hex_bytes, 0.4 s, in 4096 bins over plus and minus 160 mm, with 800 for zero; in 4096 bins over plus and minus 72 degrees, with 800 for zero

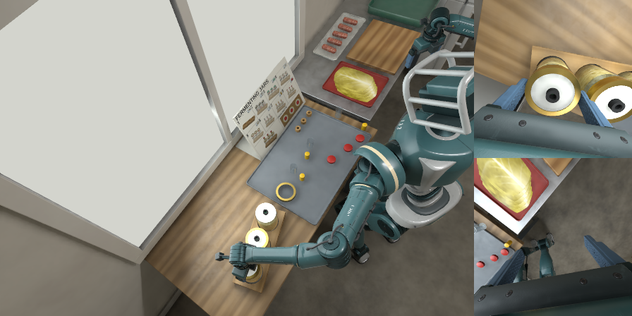R 618 1115 1031, 0 100 0, 94 0 34, 110. L -167 1254 221, 0 100 1, 38 0 93, 92. Base. Camera 1400, -14 87 48, 99 16 0

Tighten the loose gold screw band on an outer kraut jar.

8008008008008008000007FB80682F808804CE8409800800800
